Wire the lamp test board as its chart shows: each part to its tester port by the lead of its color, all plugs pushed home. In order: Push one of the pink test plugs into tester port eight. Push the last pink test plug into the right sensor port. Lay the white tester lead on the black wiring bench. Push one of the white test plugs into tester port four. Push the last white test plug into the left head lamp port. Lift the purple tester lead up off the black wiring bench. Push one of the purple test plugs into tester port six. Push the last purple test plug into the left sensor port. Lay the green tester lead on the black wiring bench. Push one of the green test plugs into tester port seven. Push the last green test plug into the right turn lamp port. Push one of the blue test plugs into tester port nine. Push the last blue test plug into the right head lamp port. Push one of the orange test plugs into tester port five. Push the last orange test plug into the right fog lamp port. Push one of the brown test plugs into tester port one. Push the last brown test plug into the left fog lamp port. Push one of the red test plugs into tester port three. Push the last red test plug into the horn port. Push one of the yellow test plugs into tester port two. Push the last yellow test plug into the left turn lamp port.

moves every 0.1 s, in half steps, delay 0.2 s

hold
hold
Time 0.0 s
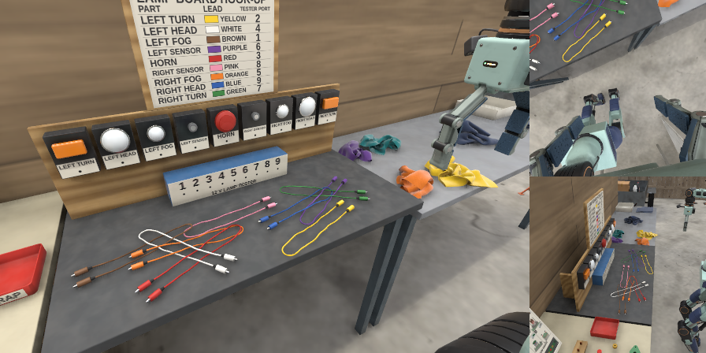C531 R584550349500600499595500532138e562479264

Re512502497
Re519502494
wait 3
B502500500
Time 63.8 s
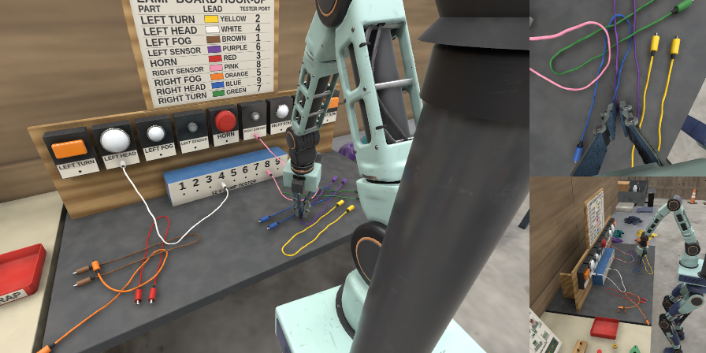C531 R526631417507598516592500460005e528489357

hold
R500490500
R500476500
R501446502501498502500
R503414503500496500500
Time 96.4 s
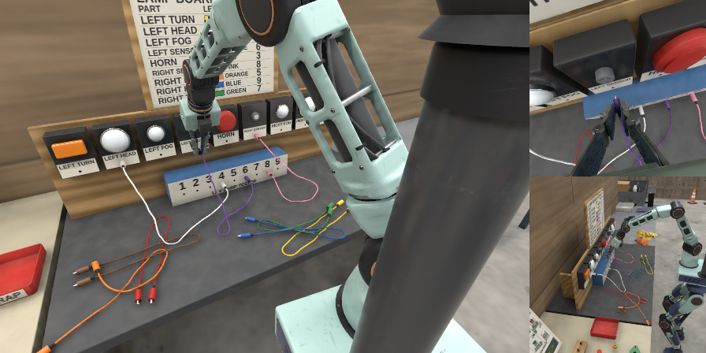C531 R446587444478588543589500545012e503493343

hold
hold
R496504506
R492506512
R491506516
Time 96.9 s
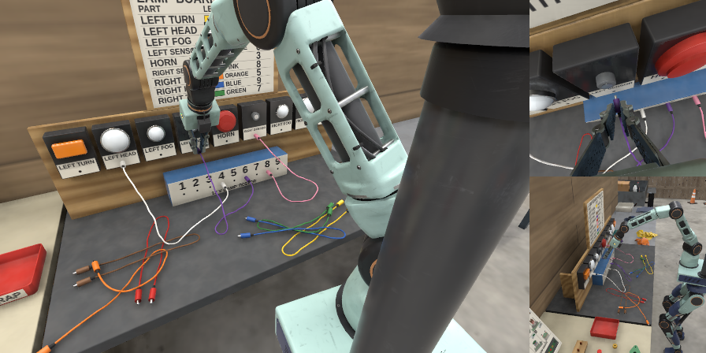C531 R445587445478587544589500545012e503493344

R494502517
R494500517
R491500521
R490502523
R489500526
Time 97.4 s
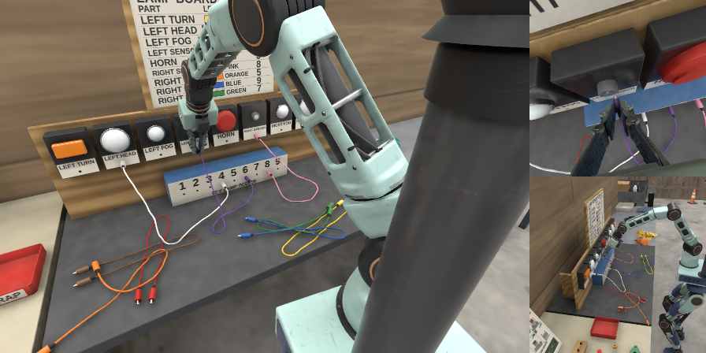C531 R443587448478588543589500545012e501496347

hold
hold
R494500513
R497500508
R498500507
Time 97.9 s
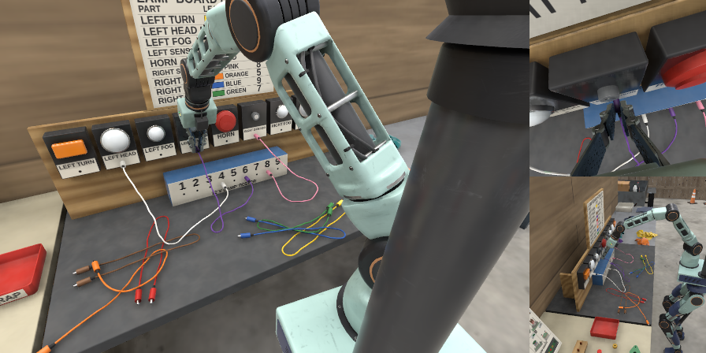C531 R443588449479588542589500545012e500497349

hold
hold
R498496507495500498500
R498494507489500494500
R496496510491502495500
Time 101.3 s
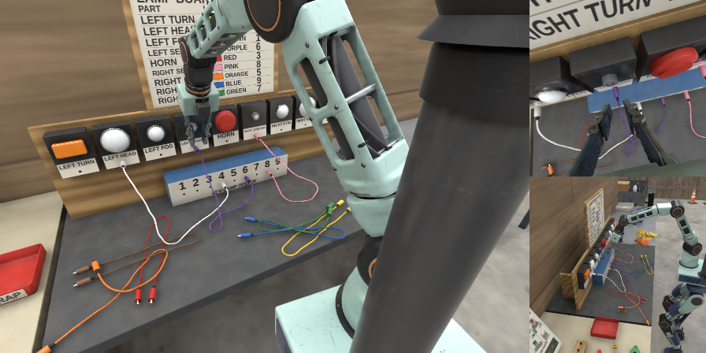C531 R448577439480591535587500549028e508490342

R578562426487464490500
R575578440489462489500
R577590450489462489500
R581594459489462489500
R579590460491462488500
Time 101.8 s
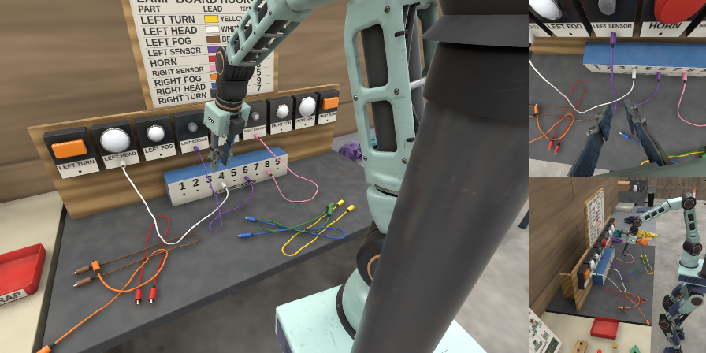C531 R468587416477595521568500574028e525482334

R576588459493464488500e494508522
R574580458496472491500e495506519
R569570462497482493500
R550546474499492496500
R526524485
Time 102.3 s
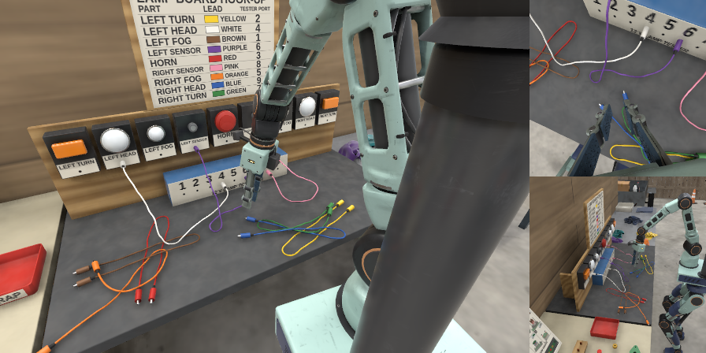C531 R489612405482598508540500591028e526483340

R510510494
hold
hold
hold
R500508504499500498484
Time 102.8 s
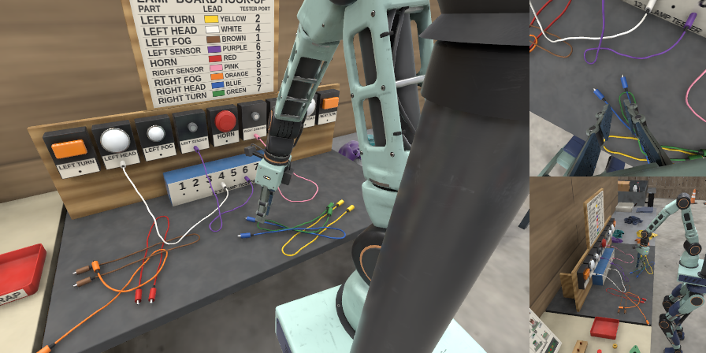C531 R497618401483598507537500593028e527483342

R498518507500502500500
R495532509500510500500
R495542509500514500500
R492548507500510500500
R493542505500506500500
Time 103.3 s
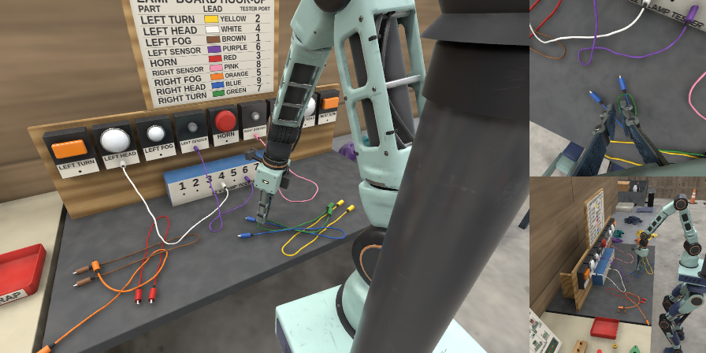C531 R496624403484598507542500591012e524485345

R494528502
R496514500
hold
hold
R500504500
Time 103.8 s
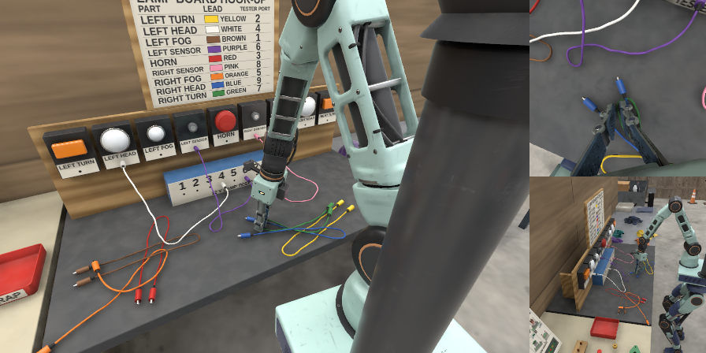C531 R495631403484598508545500589012e520489352

R500504500500500500494
R500504500500500500494
R500504500500500500494
R500502500500500500495
hold
hold
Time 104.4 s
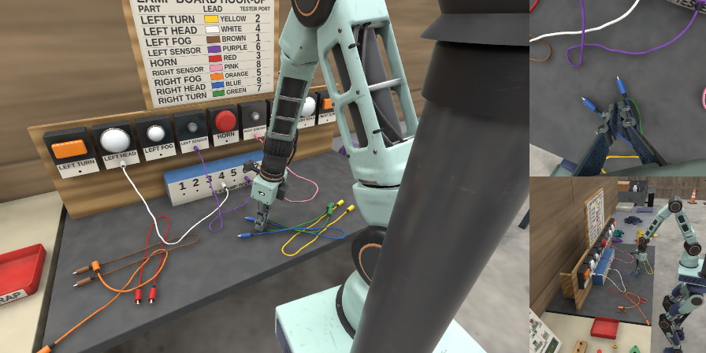C531 R495631403484598508545500589003e520489352

R500494500
R500480500
R501444502
R505410507500504500500
R516388518500514500500
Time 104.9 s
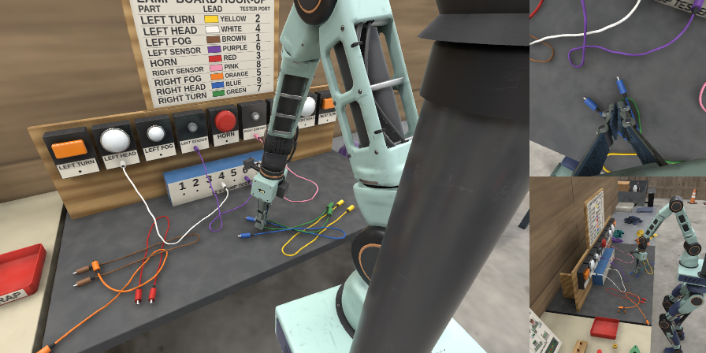C531 R495628404484598508545500589003e521488351

R527380530500524500500
R540378540498532501500
R546382544497538499500
R543378543494540496500
R536378537489540494500
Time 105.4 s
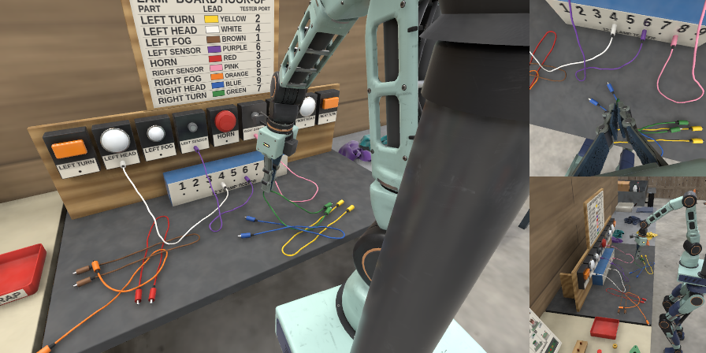C531 R501597411485598511562500579002e532480334

R527378530489538494500
R519384520491536495500
R511386513494534496500
R507396506497528497500
R503404503501522497500
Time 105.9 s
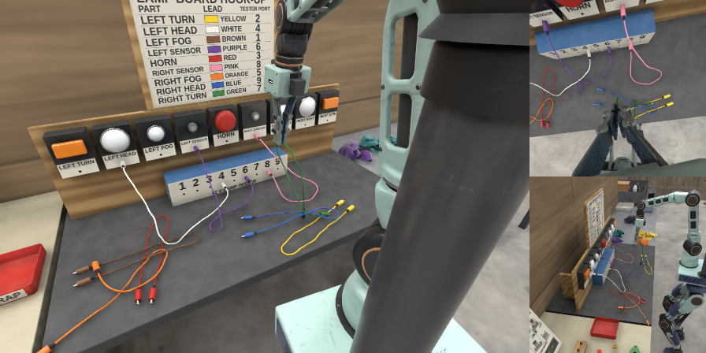C531 R509564418493599507585502552002e537479330

R502408499506518500500
R499418498510512503500
R500422500510506503500
R501428502510502503500
R500440500
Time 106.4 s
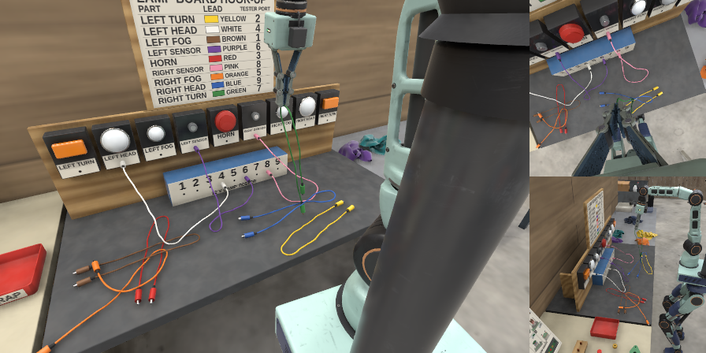C531 R509540419494599513593500537002e540478327

R499458498
R498480501500500500500
R498492501
hold
hold
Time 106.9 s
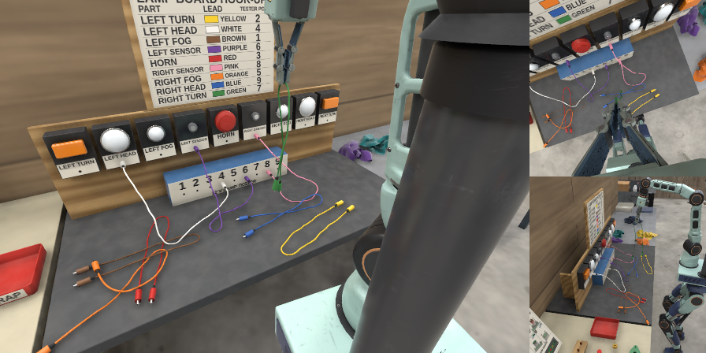C531 R509528419493598517593500537002e541478326

hold
hold
hold
hold
hold
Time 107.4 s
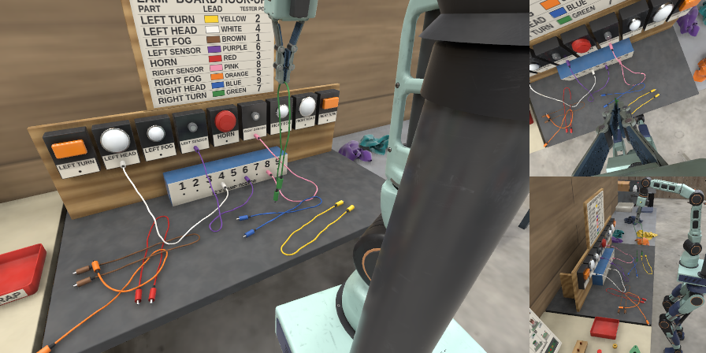C531 R509527419493598517593500537002e541478326

hold
hold
hold
hold
hold
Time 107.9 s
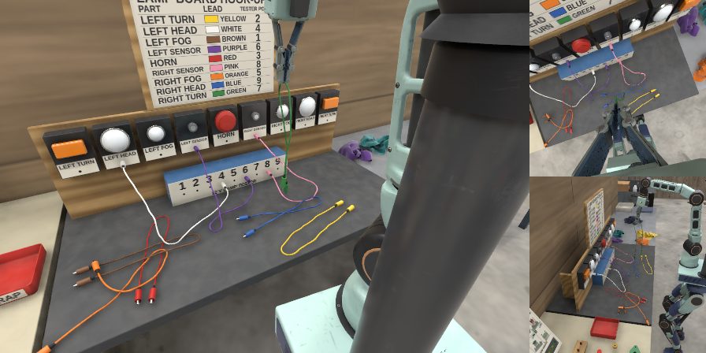C531 R509528419493598517593500537002e541478326

hold
hold
hold
hold
hold
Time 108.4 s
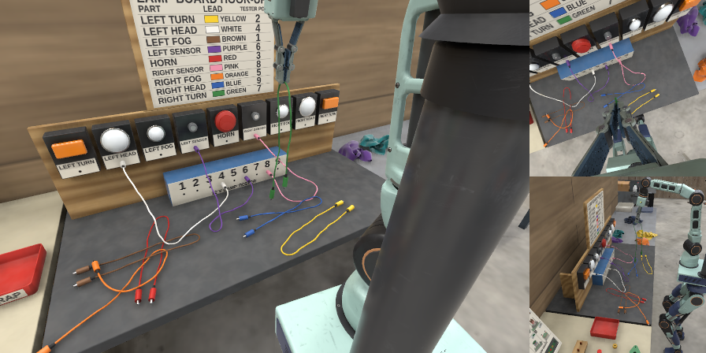C531 R509528419493598517593500537002e541478326

hold
hold
hold
hold
hold
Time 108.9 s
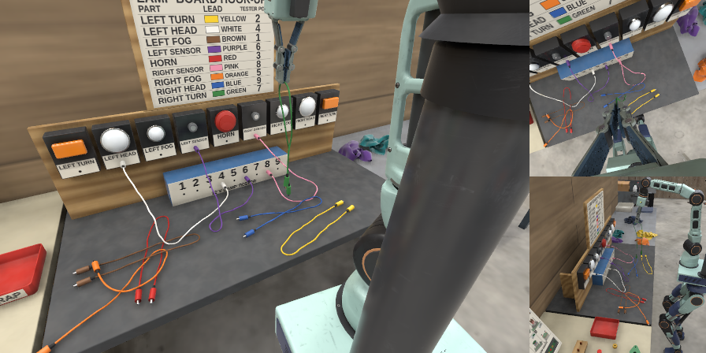C531 R509528419493598517593500537002e541478326

hold
hold
hold
hold
hold
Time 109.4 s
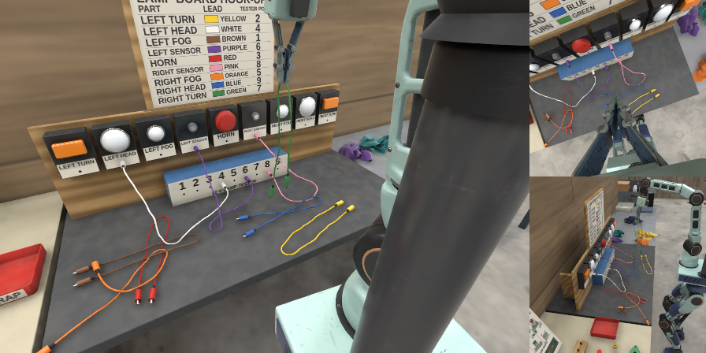C531 R509528419493598517593500537002e541478326

hold
hold
hold
hold
hold
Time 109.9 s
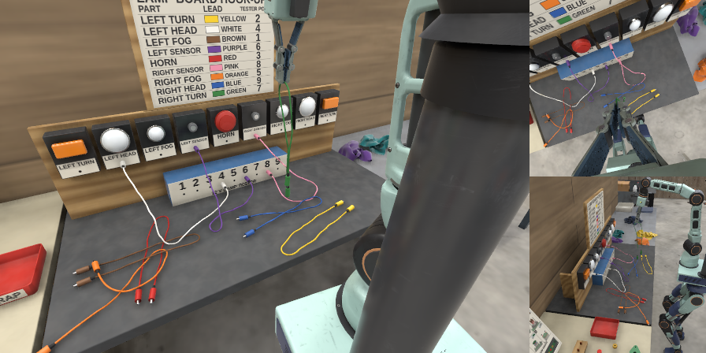C531 R509528419493598517593500537002e541478326

hold
hold
hold
hold
hold
